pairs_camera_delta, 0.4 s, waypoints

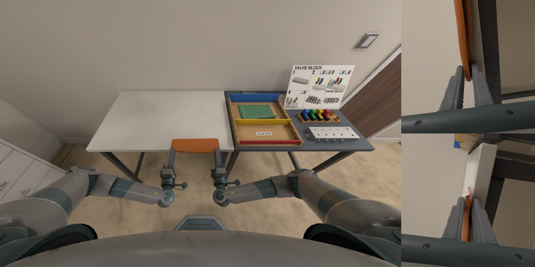R 98 103 794, -1 -76 64, 0 64 76, 15. L -164 107 792, -1 -77 64, 0 64 77, 15. Base. Head 0 52. Camera 688, 0 -61 -79

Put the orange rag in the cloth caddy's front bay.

L: position x=+1 y=+4 z=-6 rotation rx=-0.1 ry=+0.4 rz=-0.3 | base forward=+0 left=+0 turn_left=+0.0 | head pan=+0.1 tilt=+0.0
